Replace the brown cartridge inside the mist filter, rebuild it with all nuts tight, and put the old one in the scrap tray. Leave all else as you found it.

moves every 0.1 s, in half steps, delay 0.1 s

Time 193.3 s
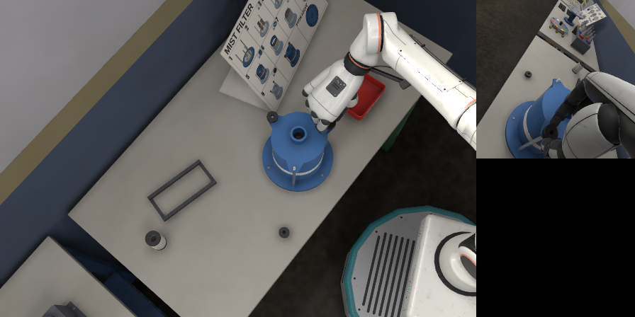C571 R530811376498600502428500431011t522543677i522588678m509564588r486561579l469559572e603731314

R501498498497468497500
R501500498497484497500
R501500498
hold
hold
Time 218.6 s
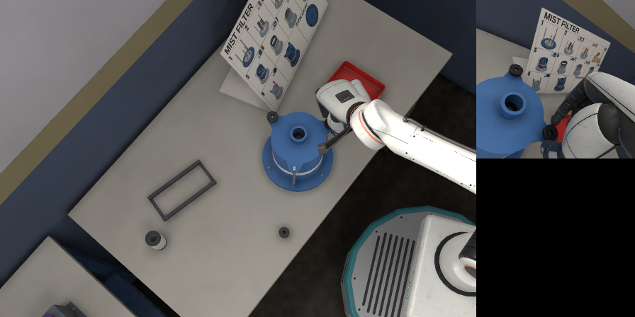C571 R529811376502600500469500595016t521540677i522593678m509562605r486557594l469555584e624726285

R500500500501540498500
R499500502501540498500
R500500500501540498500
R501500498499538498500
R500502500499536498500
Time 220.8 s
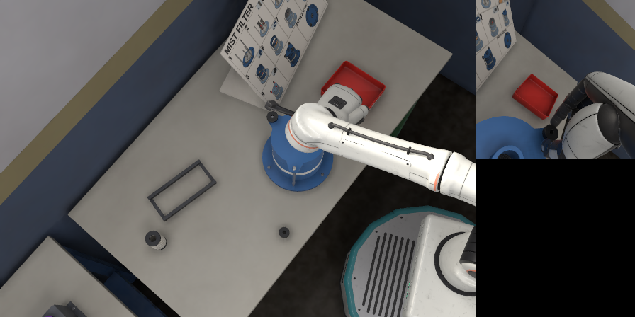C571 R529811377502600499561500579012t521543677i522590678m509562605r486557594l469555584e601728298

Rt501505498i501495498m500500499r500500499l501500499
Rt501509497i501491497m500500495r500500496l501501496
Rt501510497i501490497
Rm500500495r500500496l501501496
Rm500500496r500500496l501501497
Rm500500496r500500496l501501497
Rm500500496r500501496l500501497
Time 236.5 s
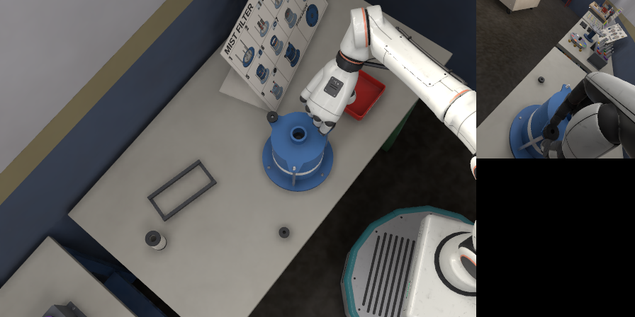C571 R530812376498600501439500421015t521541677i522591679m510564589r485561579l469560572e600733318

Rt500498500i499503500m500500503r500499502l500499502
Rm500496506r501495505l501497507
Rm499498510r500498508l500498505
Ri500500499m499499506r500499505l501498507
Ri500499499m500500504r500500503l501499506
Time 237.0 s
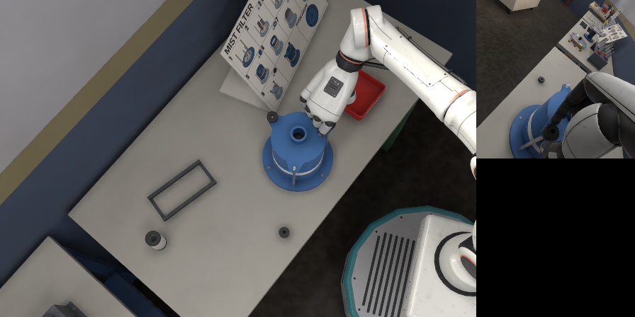C571 R530812376498600501439500421018t521539677i521595679m509561598r486558587l469557579e600733318

Rm500500503r500500503l501498504
Rm500500503r500500503l500500503
Rm500500503r500500503l500500502
Rm500500503r500500503
Rm500500503r500500503
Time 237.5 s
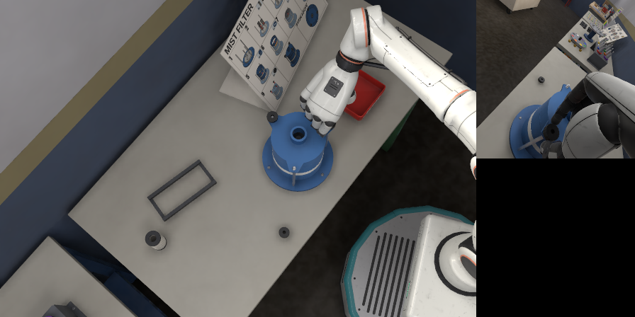C571 R530812376498600501439500421017t521539677i522594678m509560602r486557591l469556584e600733318

Rm499501503r500500503
hold
Rm500501502
Rm500501502
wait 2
R501498498500504500500
R501498498500518500500
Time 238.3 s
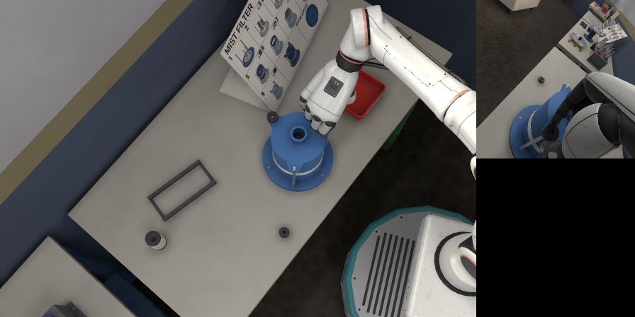C571 R530812376499600501438500422018t521539677i522594678m509561605r486557594l469556585e601733318

R502498499500532500500
R502498499499540502500
R502498499499540502500
R503498497501540502500
R501498496501540502500
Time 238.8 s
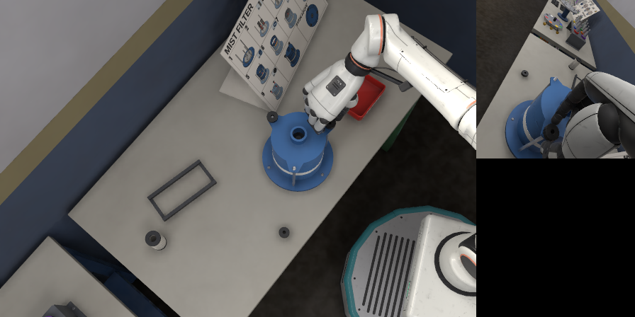C571 R530812376499600501415499448018t521539677i522594678m509562605r486557594l469556585e606729310

R501498498501540502500
R502498499501540502500
R502498499502540501500
R501498498502538501500
R501498498501538502500
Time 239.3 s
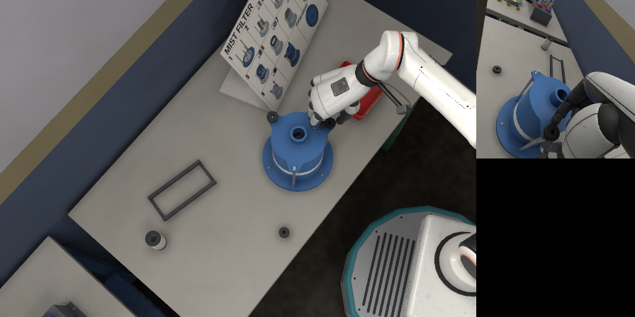C571 R530812376499600501401499483018t521539677i522594678m509562605r486557594l469556585e612726300

R501498498501540502500
R501498498502540501500
R501498498502534501500
hold
R502498499502504501500
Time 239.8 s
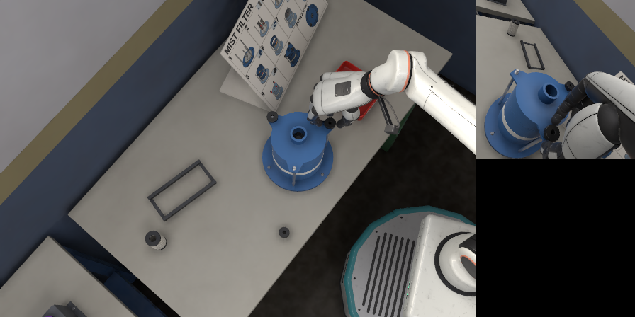C571 R530812375499600501401499513018t521539677i522594678m509562605r486557594l469556585e617726291

R502500501
hold
R500500500
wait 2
Rt500502500
Rt500505500i500496500
Rt500505500
Rt500501500i500496500
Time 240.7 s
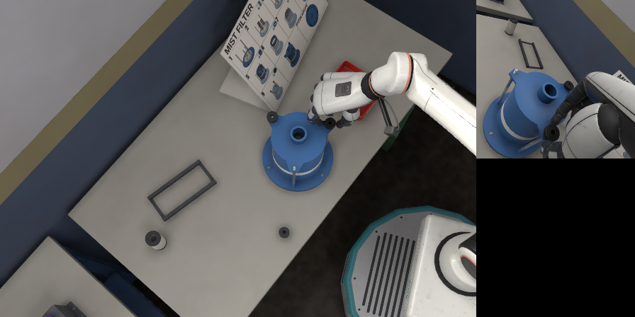C571 R530812376499600501401499513015t521541677i522592678m509562605r486557594l469556585e617726291

Rt500499500i500495500
hold
Rt500504499i500498499
Rt501508498i501495498m500500497r500500498l501500498
Rt501512497i501492497m500499495r500500496l501501496
Ri501491498m500499495r500500496
Rm500500495r500500496l501501496
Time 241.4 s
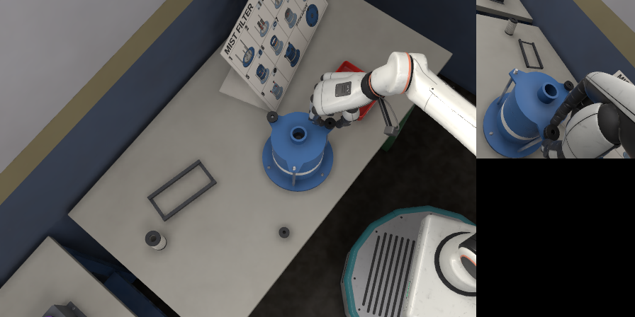C571 R530812376499600501401499514012t522542676i522589678m509561602r486557591l470556582e617726291

Rm500500495r500500496l501501497
Rr500500496l500501497
Rm500500496r500501496l500500497
Rm500500496r500501496l500500497
Rm500500496r500501496l500501497
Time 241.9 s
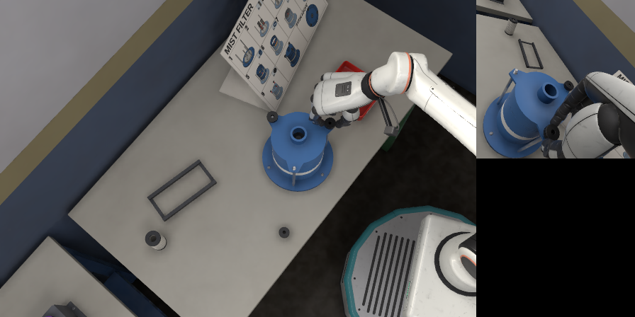C571 R530812376499600501401499514012t522542676i522589678m509562596r486557585l470557577e617726291

Rm500500496r499501496l500501497
hold
Rm500501497r499502498l500501498
hold
Rm500502498r500502499
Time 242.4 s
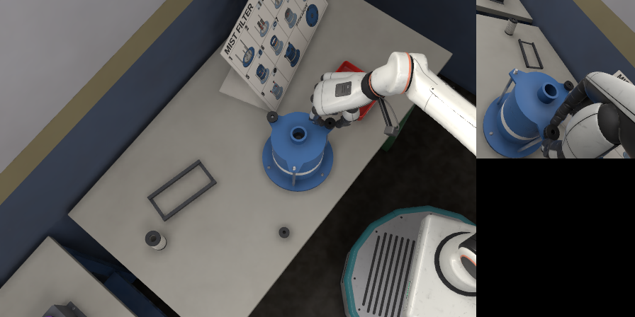C571 R530812376499600501401499514012t522542676i522589678m509563589r486560580l469559573e617726291

hold
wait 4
R500498500500496500500
R500498500500484500500
R500498500500474500500
R500498500500470500500
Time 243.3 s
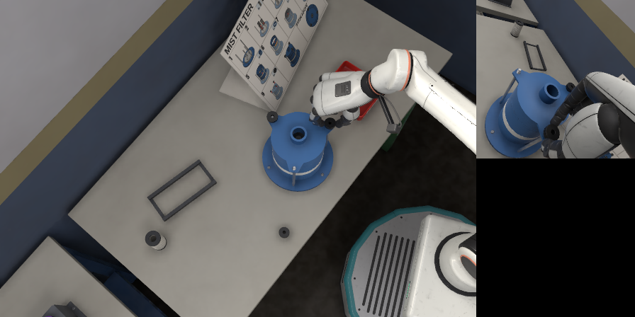C571 R530812376499600502400498503013t522542676i522589678m509564589r486560580l469559573e616726294

R500498500500468500500
R500498500500468500500
R500500500498470499500
R500500500498470499500
R500498500501470498500
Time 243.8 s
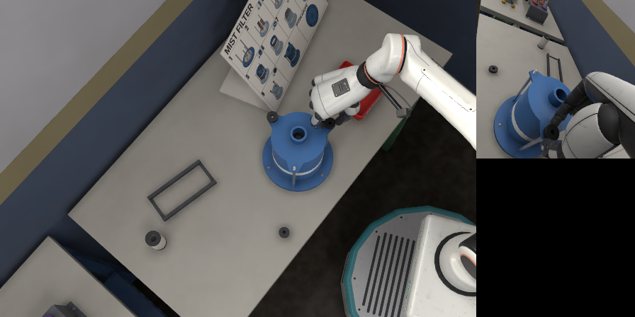C571 R530812376498600501404498474013t522542676i522589678m509564589r486560580l469559573e611727302

R500498500501470498500
R501498498498470499500
R502498501498470499500
R500500500501470498500
R501500498501468498500
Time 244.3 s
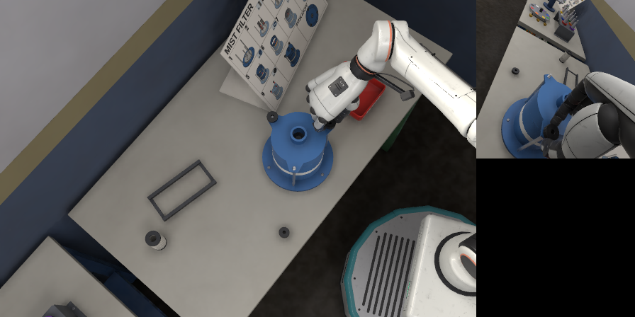C571 R530812376498600502415499447013t523543676i522589678m509564589r486560580l469559573e607729309

R501498498498468499500
R500500500499470498500
R500500500501470498500t498510497r500501499
R500498500501470498500
R500498500499474498500
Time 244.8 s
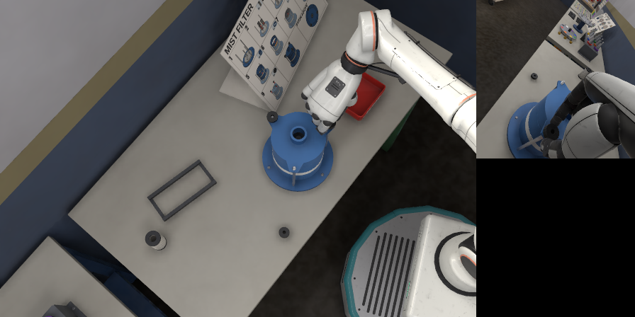C571 R530812376498600502434500425012t522543676i522589678m509564589r486561579l469559572e602732317

R500500500499486498500
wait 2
R501498498500500500500t499506499i501494499
Rt500501500i500499500
Rt500499500i500501500
Rt500499500i500502500
Rt500498500i500502500
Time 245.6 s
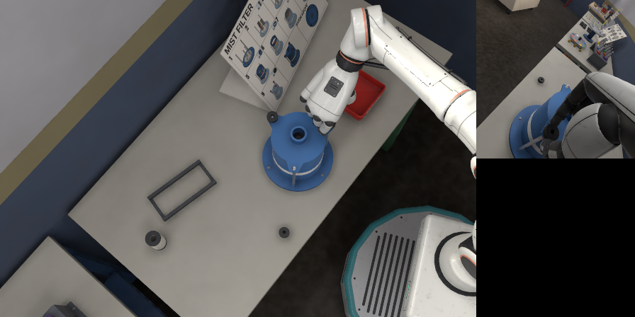C571 R530812376498600501439500421016t522541677i522591678m509564589r486561579l469559572e600733318

Ri500502500
hold
Ri500502500m500500503r500499502l500499502
Rt499500500m500496506r500495505l500499505
Rm500500508r500497508l500498506
Rm500497508r500499505l502496506
Rm499501510r500500503l501497505
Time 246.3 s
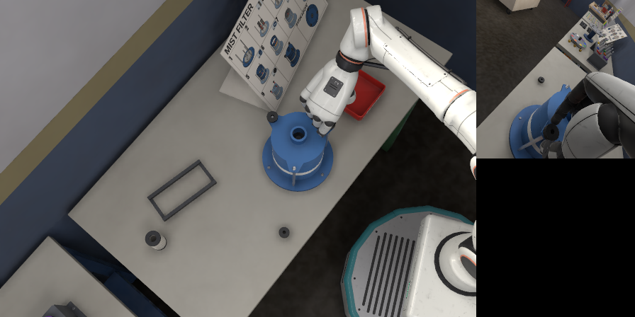C571 R530812376498600501439500421017t522540677i522594678m510562596r486557586l469557578e600733318

Rr500501505l501499505
hold
Rm500500502r500501504
Rm500500502r500500503l500500501
hold
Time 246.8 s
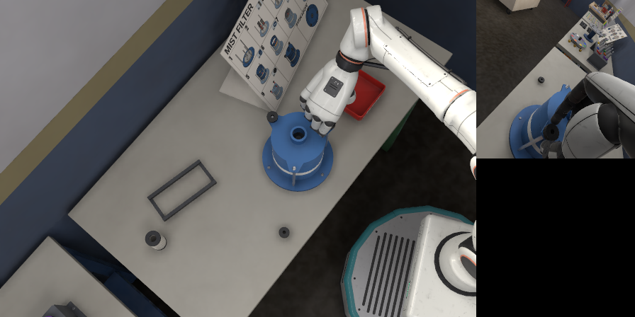C571 R530812376498600501439500421017t522540677i522594679m509562605r486558593l470555584e600733318

Rr500499502
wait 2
R502500499500506500500
R502500499500522500500
R502498499499534502500
R502498499501540502500
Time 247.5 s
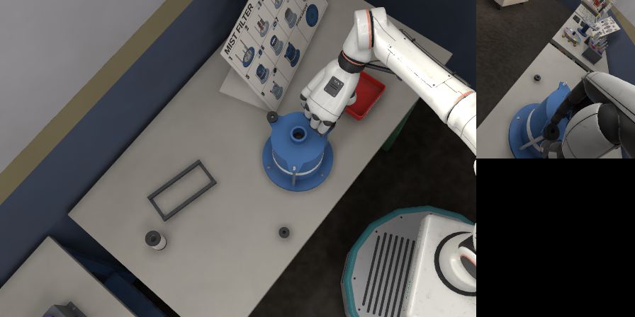C571 R530812376499600501428499431017t522540677i522594678m509562605r486557594l469555584e603731315

R501498498501540502500
R501496498499540502500
R502498499500540500500
R502498499502538501500
R501498496501538502500
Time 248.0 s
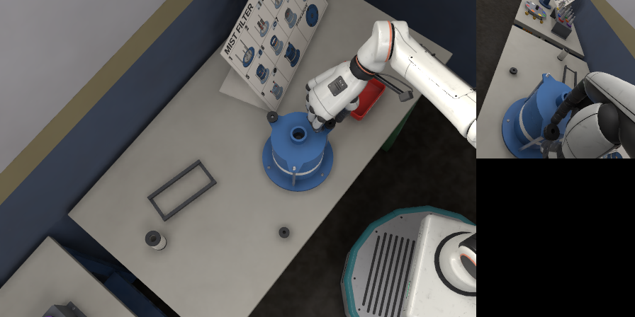C571 R530812376499600500407500462017t522540677i522594678m509562605r486557594l469555584e609728306

R501498498501540502500
R501498498501540502500
R501498498501538502500
R502498499502538501500
R501498498502540501500
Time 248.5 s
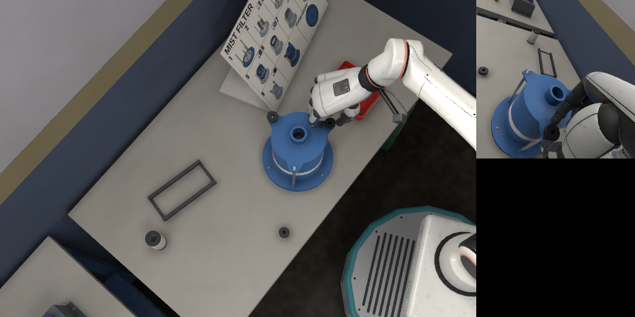C571 R530812376499600500400499499017t522540677i522594678m509562605r486557594l469555584e615726295

R501498498502532501500
R501498498502516501500
hold
hold
hold
hold
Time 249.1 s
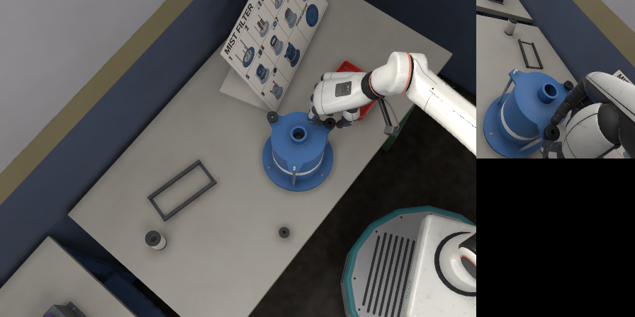C571 R530812375499600501401498514017t522540677i522594678m509562605r486557594l469555584e617726291

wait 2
Rt500505500i500494500
hold
Ri500493500
Rt500499500i500493500
Rt500504499i500495499m500500499r500500499
Rt500508498i501492497m500500496r500500496l501501498
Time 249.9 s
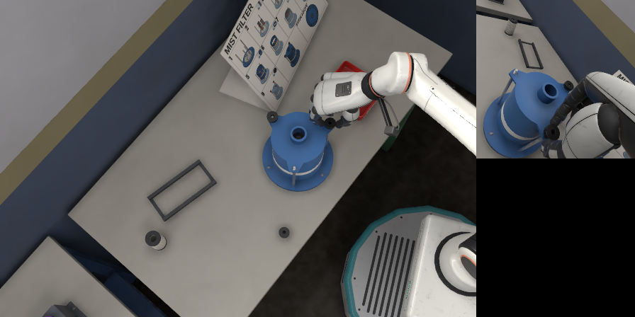C571 R530812375499600501401498514013t521541677i522588679m509562606r486557594l469555584e617726291

Rt501512497i502489496m500499495l501501496
Rm500500495r500500496
Rm500500495r500500496l501501496
Ri501490497m500500496r500500496l501501497
Rm500500496r499500496l501501497
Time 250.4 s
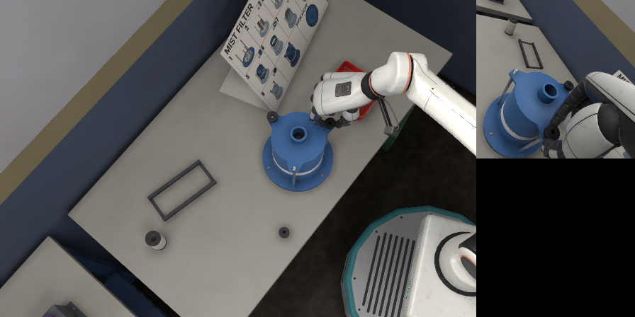C571 R530812376499600501401499514011t521543677i522588678m509562599r486557588l470557579e617726291

Rm500500496r499501496l500501497
hold
Rm500500496r500501496l500501497
Rm500500496r500501496l500501497
hold
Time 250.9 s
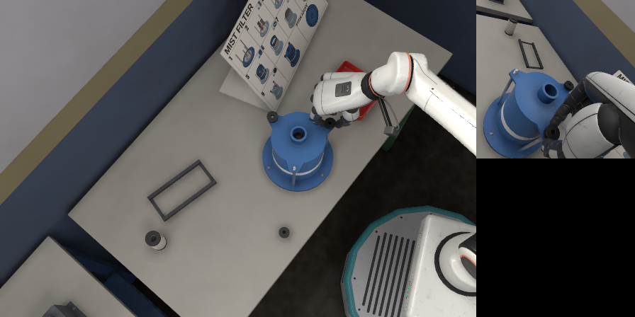C571 R530812375499600501401499514011t521543677i522588678m509562593r486558583l470559575e617726291

Rm500501497r500502498l500501498
hold
hold
Rm500501499r499502499
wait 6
R500498500500492500500
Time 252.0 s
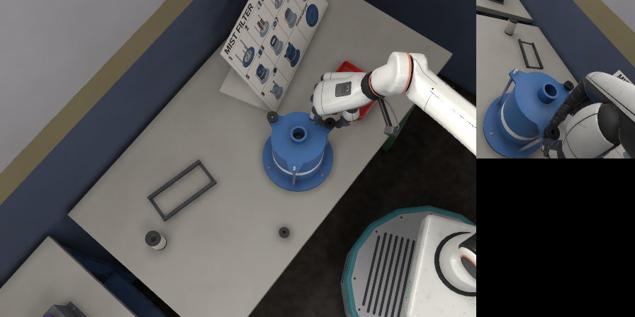C571 R530812375499600501401499514012t521543677i522588678m509564589r485561579l469560572e617726291

R500498500500476500500
R502498501500466500500
R502498501500462500500
R501498498500460500500
R500498500500460500500
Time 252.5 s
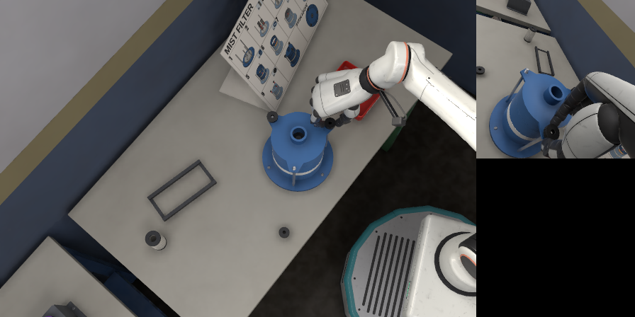C571 R530812376498600502401499487012t523543676i522588678m509564589r485561579l469560572e613726299

R500498500500460500500
R500498500499460498500
R500498500499460498500t499510498
R500500500498460499500
R502500501498460499500
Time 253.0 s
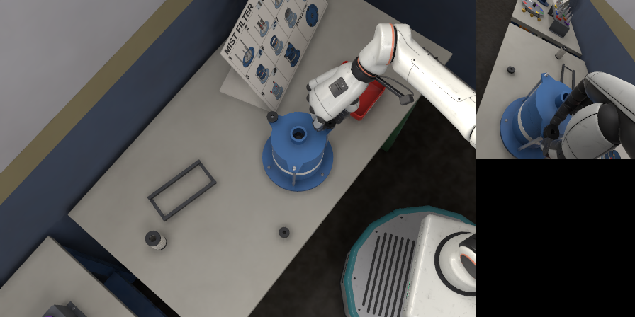C571 R530812376498600502413499451012t523543677i522588678m509564589r485561579l469560572e607729309

R502498501501460498500
R500500500501460498500
R500500500499460498500t498509497
R500500500499470498500
hold
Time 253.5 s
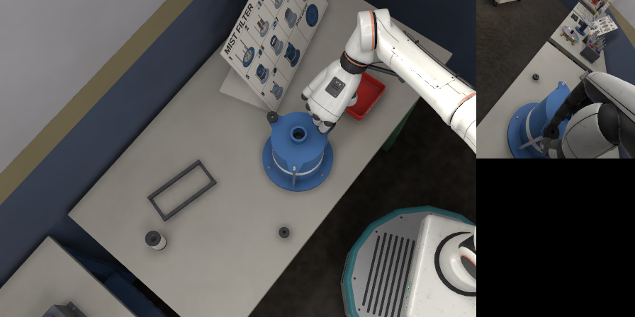C571 R530812376498600502437500423012t523543677i522588678m509564589r485561579l469560572e601732318

hold
R501498498500500500500
hold
hold
R500496500
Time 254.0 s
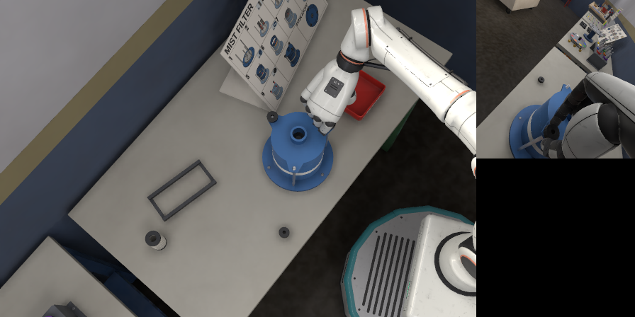C571 R530812376498600501439500421012t522543676i522588678m509564589r485561579l469560572e601732318

hold
R501498498
hold
R500498500t497510498i502489497
hold
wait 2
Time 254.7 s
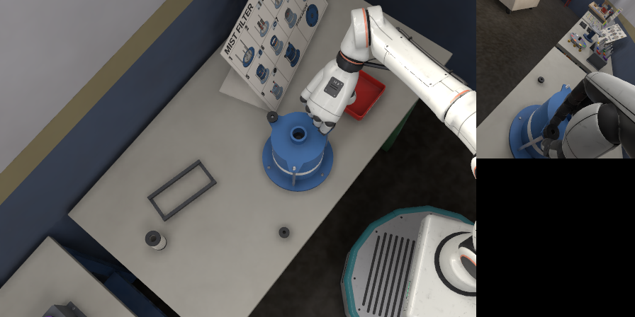C571 R530812376498600501438500421012t522543677i522588678m509564589r485561579l469560572e601733318

hold
hold
hold
Rt501510497i501490497
hold
hold
R502498499
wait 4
Rt500506498i501493498
Rt500501500i500498500
Rt500499500i500501500
Rt500499500i500501500
Rt500498500i500502500
Rt500498500i500502500
Rt500497500i499503500
Rt500499500m500499502r500499502l500499502
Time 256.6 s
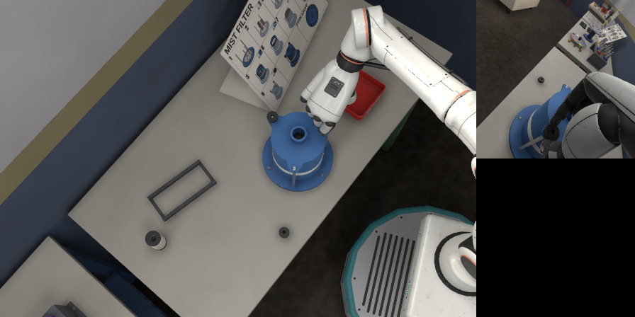C571 R530812376498600501439500421016t522540676i522591678m509564589r485561579l469560572e601732318

Rm500500503
Rm500498510r500497508l500498506
Rm500499506r500498506l501497508
Rm499499510r501496506l501498505
Rm499500507r500498505l501500502
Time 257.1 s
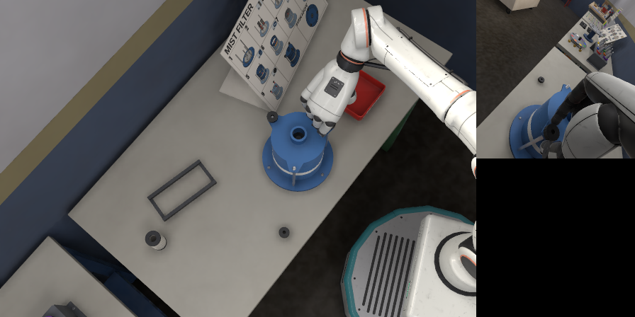C571 R530812376498600501439500421017t522539676i521594679m509562597r486558587l469557580e601732318

Rm499500507l501500502
Rr500500503
Rm500500503r500501502l500500502
Rr500501502l500500502
Rr500501502
hold
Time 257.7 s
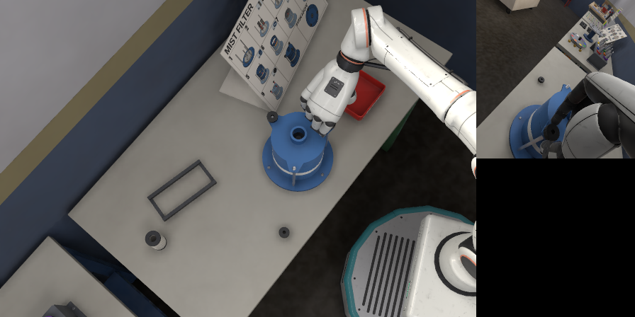C571 R530812376498600501439500421017t522539676i521594679m509561605r486557593l469556584e601732318

Rl501499501
R501500498500504500500
R501500498500520500500
R502498499500534500500
R502498499499540502500
R501498498499540502500
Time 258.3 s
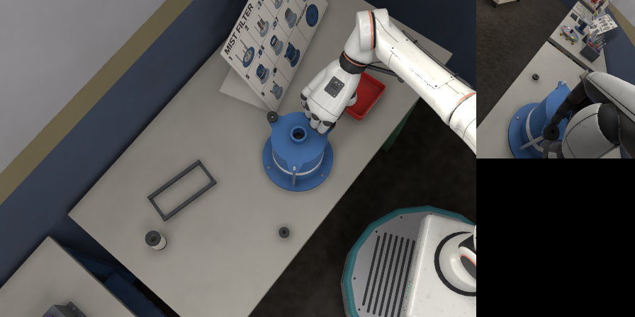C571 R530812376499600501426500433017t522539676i521594679m509561605r486557594l470556584e604730313

R501498498501540502500
R502498499501540502500
R502498499501538502500
R501498498501538502500
R501496498502538501500
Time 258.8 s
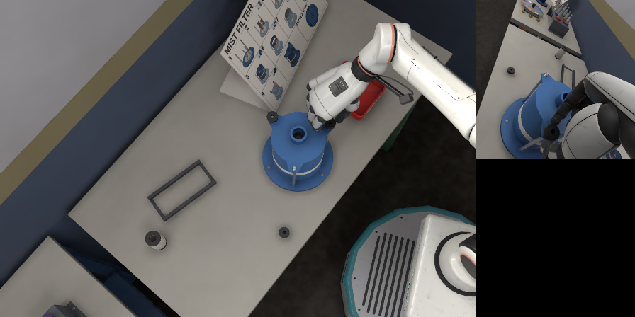C571 R530812376498600501406499465017t522539676i521594679m509561605r486557594l470556584e610727304

R501496498502540501500
R501498498501540502500
R503500497501540502500
R502498499502540501500
R501498498502532501500
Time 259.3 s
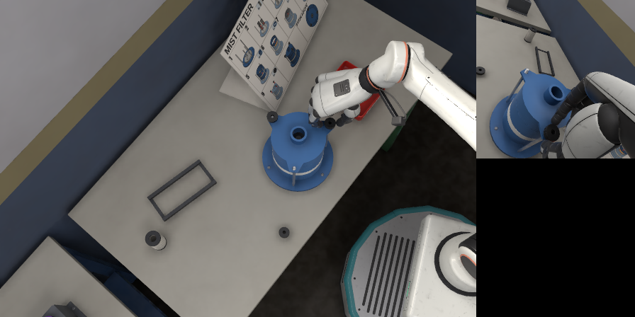C571 R530812375499600501400499503017t522539676i521594679m509561605r486557594l470556584e616726293

R501498498502516501500
hold
hold
hold
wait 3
Rt500504500i501494499
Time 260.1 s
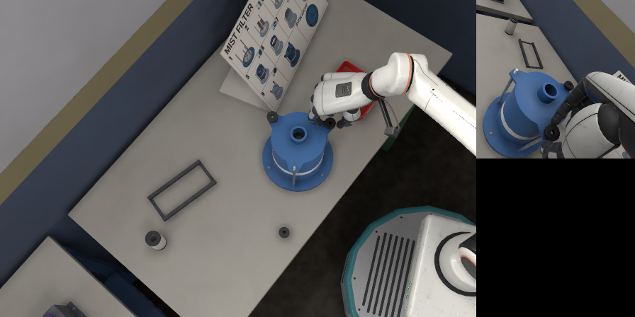C571 R530812375499600502401498513017t522539676i521594679m509561605r486557594l470556584e617726290

Ri501493499
Rt499504500
Rt499500500i500499500
Rt500503499i500496499m500500499r500500499l500500499
Rt501507498i501492498m500500496r500500496l500500497
Rt501509497i501490497m500499495l501500496
Rm500500495r500500496l501501496
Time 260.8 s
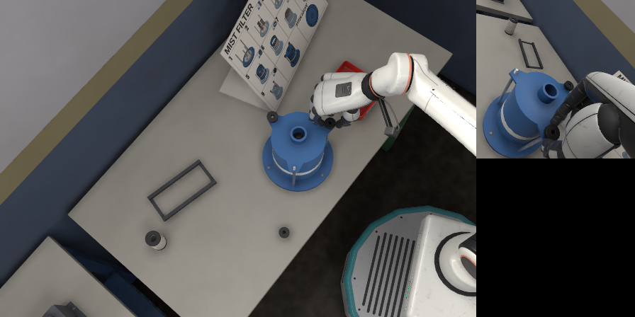C571 R530812375499600502401498513011t522543676i522589678m509561603r486557591l470556582e617726290

Rt500509498i501490497m500500495r500500496l501501496
R501498498m500500495r500500496
Rm500500496r500501496l500501497
Rm500500496r500501496l500501497
Rm500500496r500501496l500501497
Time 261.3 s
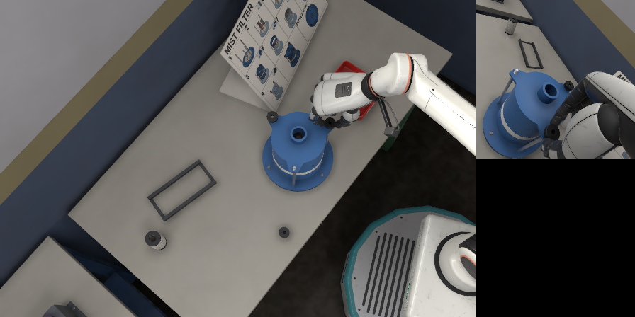C571 R530812375499600502401498514011t522543676i522588678m509561596r486557585l470557577e617726290

Rm500500496r499501496l500501497
Rm500501496l500501497
hold
Rm500502498r500502499l500501499
hold
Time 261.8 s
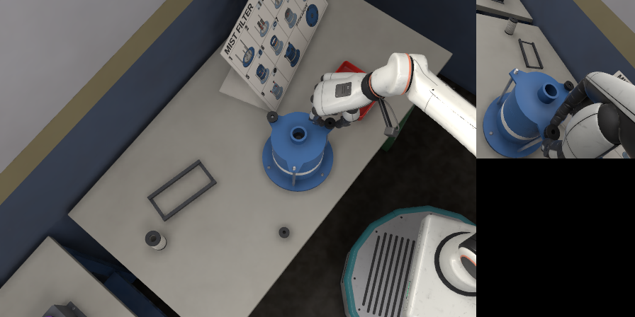C571 R530812375499600502401498514012t522543676i522588678m509564589r486560580l469559572e617726290

hold
Rr499502499
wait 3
R500498500500494500500
R500498500500478500500
R500498500500466500500
R500498500500462500500
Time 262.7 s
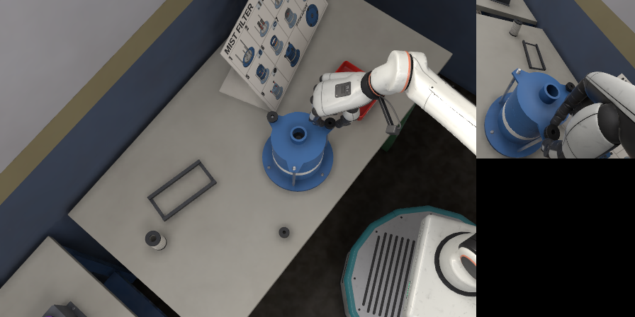C571 R530812375499600502400499502012t521543676i522588678m509564589r485561580l469560572e615726294

R500500500500460500500
R500500500500460500500
R502498501498460499500
R502498501499460498500
R500500500499460498500
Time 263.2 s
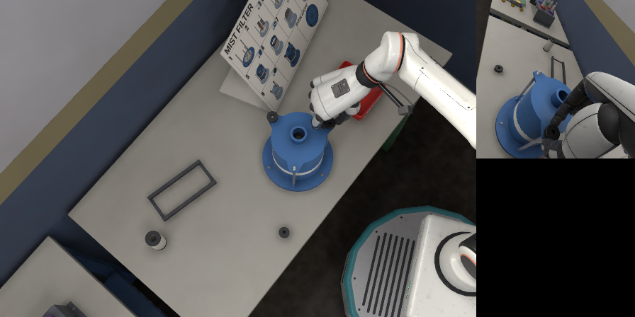C571 R530812375498600502406499465012t522543676i522588678m509564589r485561580l469560572e610727304

R500500500498460499500
R500498500498460499500
R500498500501460498500
R500500500501462498500
R502500501499460498500
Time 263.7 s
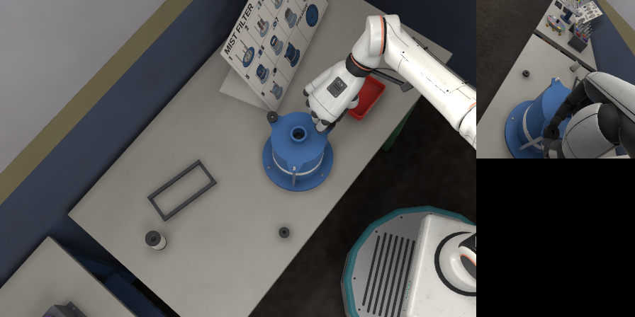C571 R530812376497600502426500433012t522543676i522588678m509564589r485561580l469560572e603731314

R500498500499468498500
hold
hold
R502500501500500500500
hold
